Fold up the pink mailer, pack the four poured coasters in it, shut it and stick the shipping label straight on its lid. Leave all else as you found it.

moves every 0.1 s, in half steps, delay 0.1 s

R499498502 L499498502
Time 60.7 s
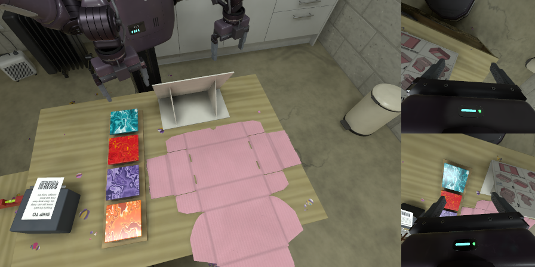C560 R447623358500600500585500552110e373551371 L527630412500600500585500552110e549557483

R499494502 L499494502
R499484502e503484500 L499484502e500484497
R498470503e502468497 L499470502e501468496
R498456503e502458497 L498456503e501458496
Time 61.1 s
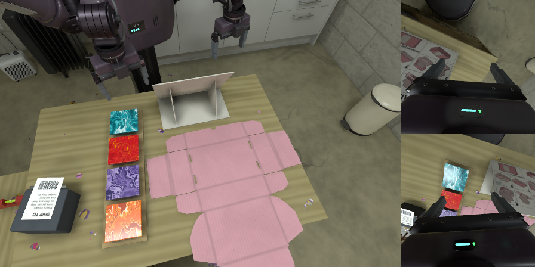C560 R447620358500600500585500552110e373550371 L527628412500600500585500552110e549556483

R499448502e504456501 L498448503e498454496
R499450502e504456501 L499450502e497456498
R499456502e504458501 L499454502e498458496
R499460502e503460500 L499460502e499460494
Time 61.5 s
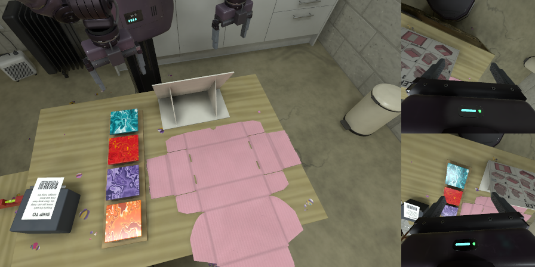C560 R446609358500600500585500552110e373540371 L527617412500600500585500552110e549546483

R499460502e504462498 L497460500e501460496
R499460502e504462498 L497460500e501460496
R499462502e504462498 L499460502e501460496
R499462502e502462497 L499464502e501462496
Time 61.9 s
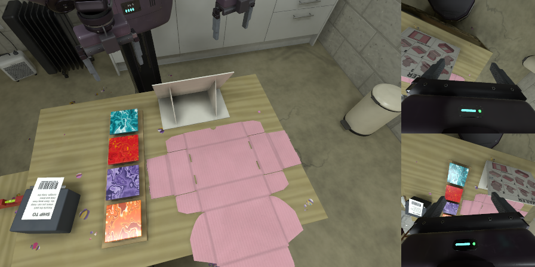C560 R447599358500600500585500552110e373529371 L527607412500600500585500552110e549535483

R499470502e501464496 L499470502e504464495
R499484502e501476496 L499484502e502476497
hold
hold
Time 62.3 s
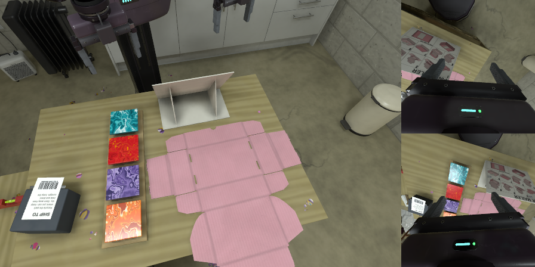C560 R447595358500600500585500552110e373524371 L527603412500600500585500552110e549530483

hold
hold
R500498497498494499460 L500496497498506499460
R507502470492462497460e507484513 L510498470494536495460e484476485
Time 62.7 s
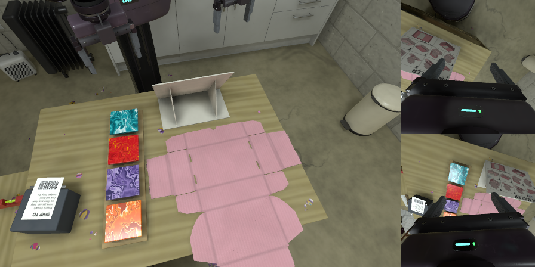C560 R447595358500600500585500553110e373524371 L527603412500600500586500552110e549530483

R518506441486428495460e513480515 L522498441490568490460e476468472
R522506429484416495460e515490507 L527498428488582486500e481478463
R521506426481414498460e515500497 L528500423489582484460
R521504426478416499460e514504491 L528496423489582482460
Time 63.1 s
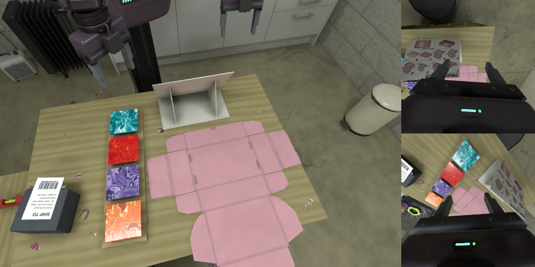C560 R451597342506599490539507592070e375521372 L533603396506599490600493495071e544524476

R523504427476418502460 L526496427491582478460e492496461
R522502429475418503460e517508488 L525496428491580476460e492498458
R523502430474420505460e511522476 L526496427492580474460e496504459
R523506427471422508460e512526474 L527496425495578471461e501514456
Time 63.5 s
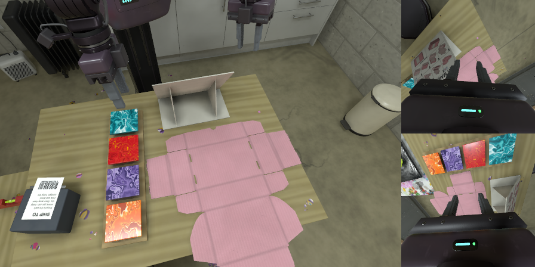C560 R456598326513597478477524594033e378523369 L539603379514597478575475439025e542524468

R523506424470424510467e513528473 L527498425496576469500e504520455
R523506427469426511500e512532471 L529498426497576468500e501518456
R523504430467426513500e512534471 L529496426499576464500e501520456
R522504431467428517500e515536471 L527496428501574463500e494516455
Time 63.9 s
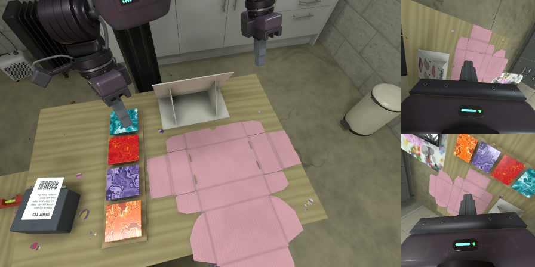C560 R462600309521592466428538558000e379530364 L545603362521592467521462410000e543528459

R522504429465430519500e516536472 L526496427502572461500e494518455
R522504429464432521500e517530478 L527496428503570457500e490514457
R523502430463432522500e523516487 L529496429504568455500e483508457
R523502430462432524500e525518487 L526494429507568455500e484516455
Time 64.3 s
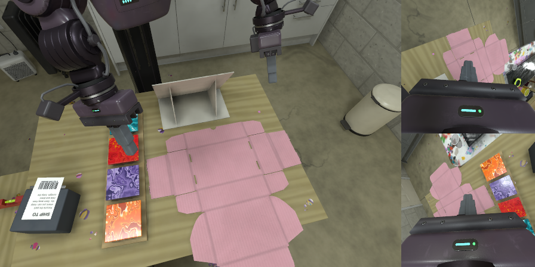C560 R466601294526586457406534510000e381535360 L551602347527586457467466412000e541530452

R523502430461434525500e525522484 L526494429507566455500e490526454
R525504431460438530500e529526482 L527496428508562453500e486526452
R524500435463442529500e531524483 L524496433508558453500e486528452
R513498463477464517500e520516490 L513496460505536471500e493522470
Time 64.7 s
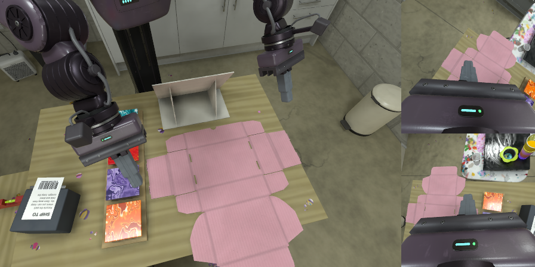C560 R472602276532578447412504452000e387540356 L557602328533578447418496443000e537535440

R503496492491488506500 L504496491500512490500e497510488
R500494507 Le499506494
hold
L499500504
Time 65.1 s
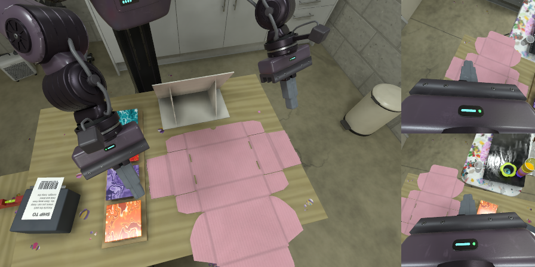C560 R472602274533577445415500448000e387541356 L558601327534576445415500448000e537535440

hold
R502502501
hold
hold
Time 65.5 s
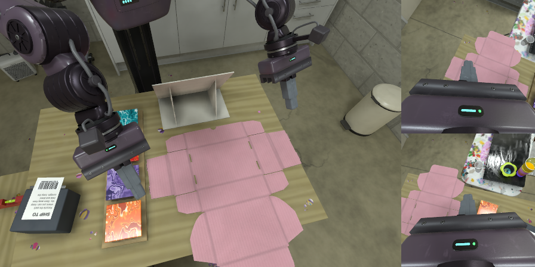C560 R472602274533577445415500448000e388541356 L558602327534576445415500448000e537535440

hold
R499498504
hold
B501503498
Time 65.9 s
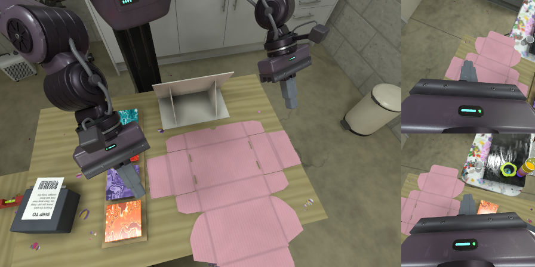C560 R472602274533577445415500448000e388541356 L558601327534576445415500448000e537535440

B503511493
B506522485
B509534477
B512543471
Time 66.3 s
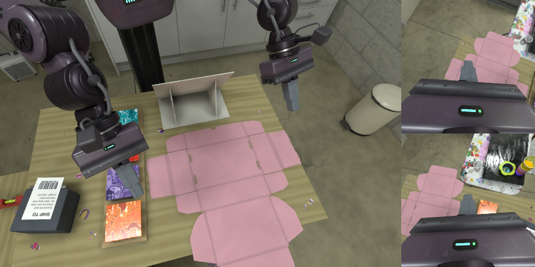C560 R472602275531577444413500451000e392541361 L559601324531576443412500452000e545536438

B515551466
B517556462
B517559459
B517560458
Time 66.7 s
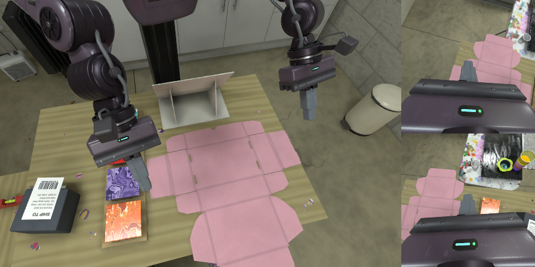C560 R475602278525577441408500460000e401541369 L567601317525576441408500460000e560536433

B517558460
B516554463
B514548467
B512540472
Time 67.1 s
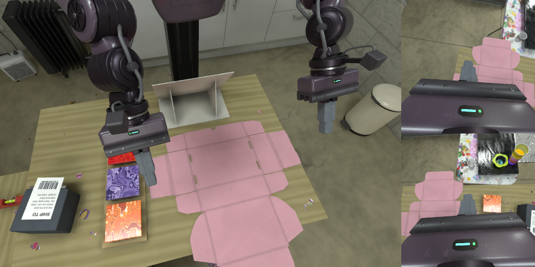C560 R478602280517577438404500473000e418541382 L574602307517576438404500473000e585535421

B509530479
B505520487
B502509494
hold
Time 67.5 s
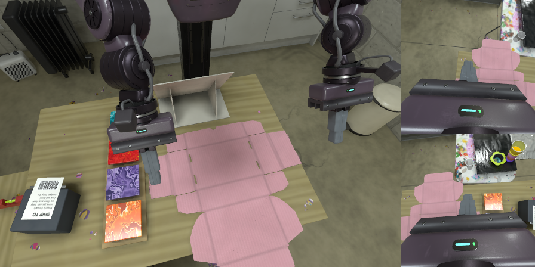C560 R479602281514577438403500477000e423541385 L577602303514576437403500478000e592535417

hold
hold
hold
hold
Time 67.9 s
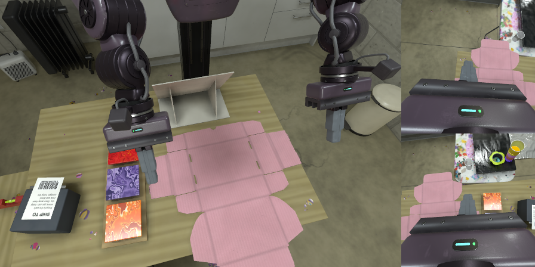C560 R478602281514577438403500477000e424541385 L575601303514576437403500478000e592535417

hold
hold
hold
hold
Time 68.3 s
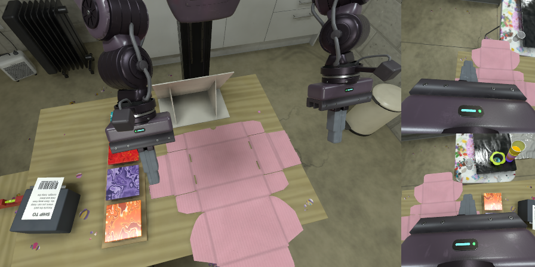C560 R478602281514577438403500477000e424541385 L576601304514576437403500478000e592535417

R500544503 L502546504
R502590504 L504594505
R503610502e495560476 L505614504e525574474
R503606502e495564476 L502608504e524582475
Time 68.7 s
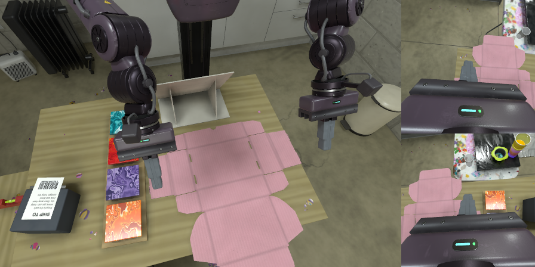C560 R479618281514577438403500477000e423548382 L576618304514576437403500478000e596544414

R501606506e497568480 L502606507
R500602507e503562482 L500602510
R499602504 L500602510500498500500
R503604502498498499500 L502604507e496570482
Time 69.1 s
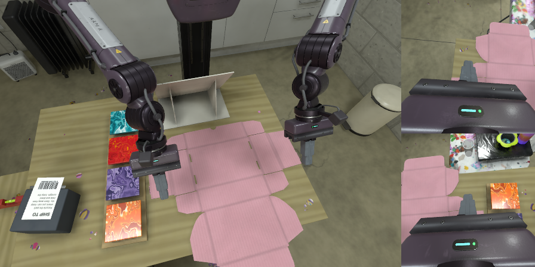C560 R479642281514577438403500477000e422561378 L576642305515577437403500477000e598557410

R504606498 L503606500e493580482
R504598498 L505600496
R503556500 L503558500
R500514503 L500514503
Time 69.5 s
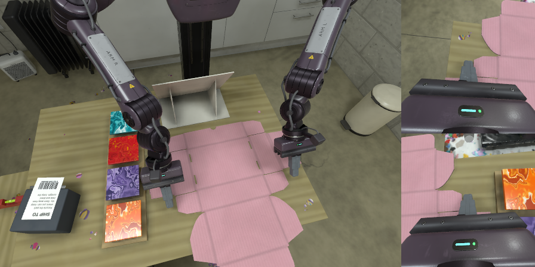C560 R479662280515577438403500477000e426570376 L577662304515577438403500476000e596569407

hold
hold
R499498502
hold
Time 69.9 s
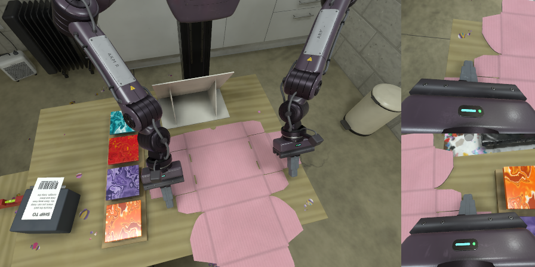C560 R479662280515576437403500477000e426572376 L577662304515577437403500477000e596571407

hold
R500496503
hold
hold
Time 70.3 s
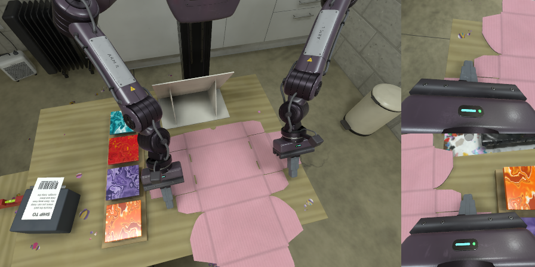C560 R479662280515577437403500477000e426572376 L577662304515577438403500477000e596571407

hold
R499506502 L502508501
R500512503 L500514503
R500510503 L500512503
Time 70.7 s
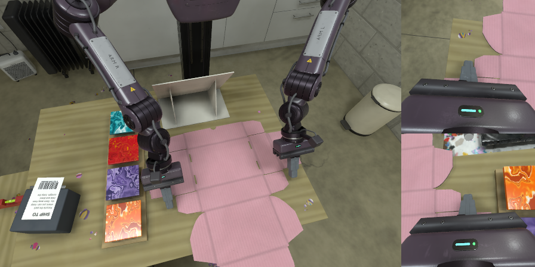C560 R479663280515577438403500477000e427573376 L577664304515577438403500477000e596572407

R502504504 L499506502
R504502505 L496502502
R506500505 L494500501
R506498505 L494500501
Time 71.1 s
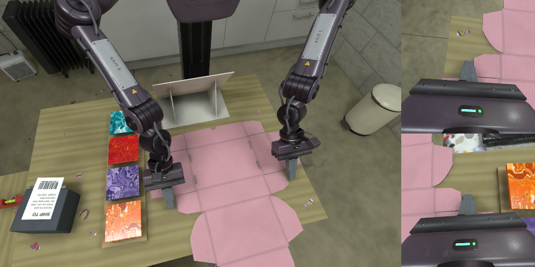C560 R480665281515577437403500477000e427573376 L576665304515577438403500477000e595572407

R506498505 L493500502
R509498504 L492498501
R509498504 L493498500
R514498501 L504498498
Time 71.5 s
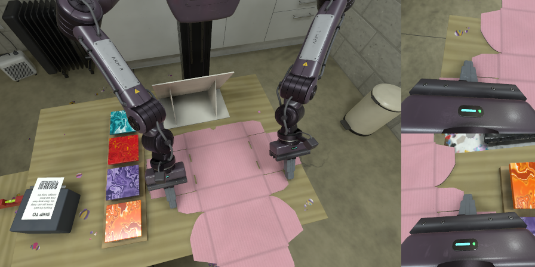C560 R482665281515577437403500477000e428573375 L575665303515577438403500477000e594573406

R525498497 L518498496
R542498494 L533498493
R553498493 L544498488
R560498490 L550500488e506522505
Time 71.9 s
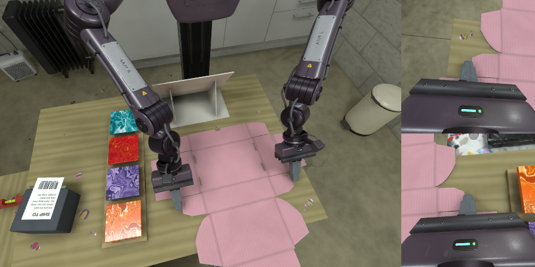C560 R487665279515576437403500477000e432574374 L580665302516577438403500476000e595573406

R496496505500500500500 L497500500500500500514
L488498499499502502505
R487498507
hold
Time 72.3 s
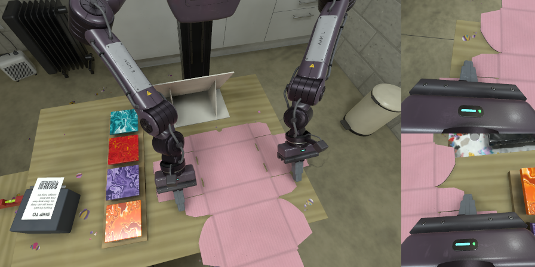C560 R487665279514576437403499478000e434575374 L581665302516577438403501476000e595573406

hold
hold
hold
L496496502
R502496501
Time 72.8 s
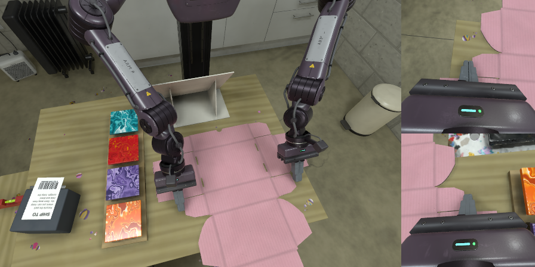C560 R488665279514577437403499478000e434575374 L581665302516577438403501476000e595573406

R502494501500498500500 L496494502
R505494504 L497492500
R512496501 L506494499
R521496499 L515496497
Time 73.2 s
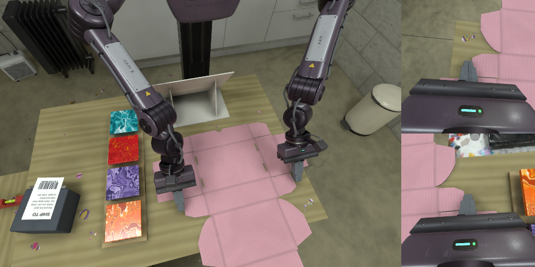C560 R488664279514577437403499477000e434575374 L581664301516577438403501476000e595573406

R532496497 L526498495
R538498496 L534500495
R539498495 L534500495
R536496495 L531498496
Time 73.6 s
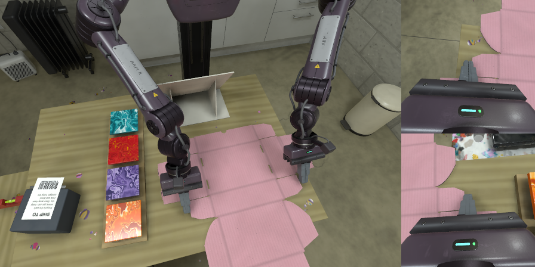C560 R494664277514577437403499477000e441576373 L587664300516577438403501476000e596574407

R528496499 L522496497
R519498502 L513496500
R510498503e517512501 L504498501e498520499
Re512506501
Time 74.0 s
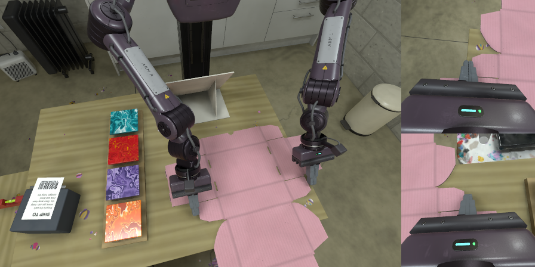C560 R499664276514577437403499477000e445578372 L592664299516577438403501476000e598575408

hold
hold
hold
R500498503 L498500503
R499500502 L498502503
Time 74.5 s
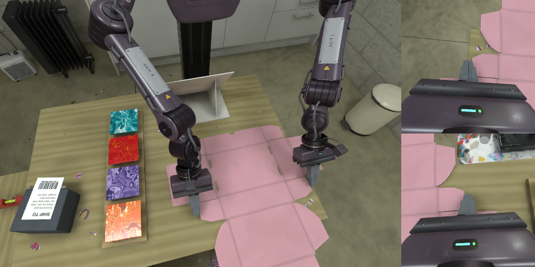C560 R499664276514577437403499477000e445577372 L592664299516577438403501476000e598576408

R499502502 L498502503
R500502503 L498502503500498500500
R500502503 L498502503
R500504503 L498502503
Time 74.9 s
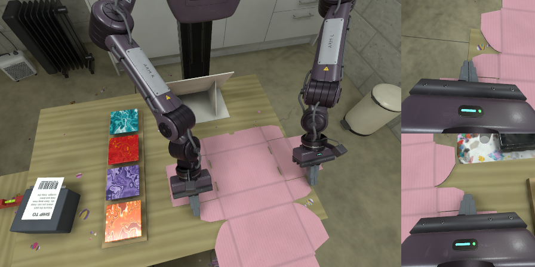C560 R499665275514577437403499477000e446578372 L592665299516577438403501476000e598576408

R502506504 L498504503
R505506504 L496506502
R509506504 L490506500
R515508507 L486506499500502503500
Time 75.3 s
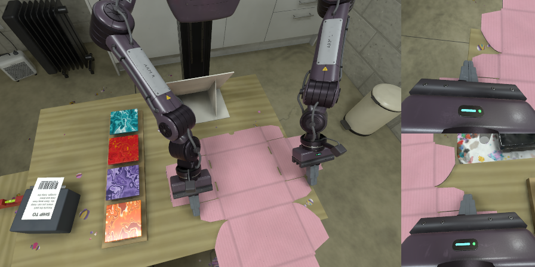C560 R499665275514576437403499477000e447578372 L592665299517576437403501475000e597577407

L486500499497502518500
L486494499493502532500
L484486498492502537500
L484482498491502538500
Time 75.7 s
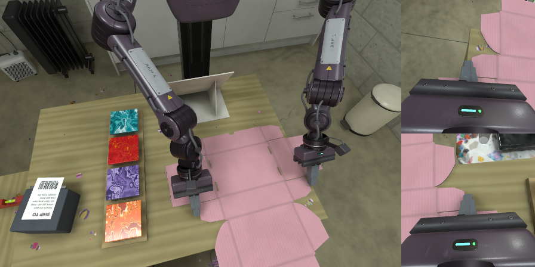C560 R499665275513576437402498478000e447578372 L592665299509576436404490475000e601578410

L483482499491502538500
L480482500489502537500
L477482497489504537500
L475484496491504536500
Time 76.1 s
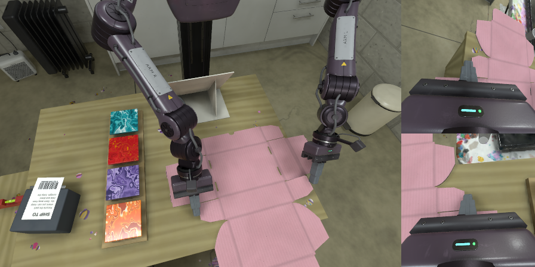C560 R499665275513576436402498478000e447579372 L591661298489571431410463476000e608580416

L471480495495502524500
L464480495500502507500
R512508507 L453480492504504488500
R511506506 L446484489508504473500
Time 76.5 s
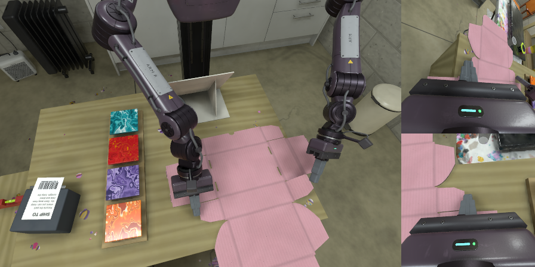C560 R499665275512576436402498478000e447579372 L587655297479566428417450478000e610580417

R508506506 L437490487511504466500
R505508504 L439494484511502466500
R499506504 L445494486507500468500
R498506503 L446504489506498472500
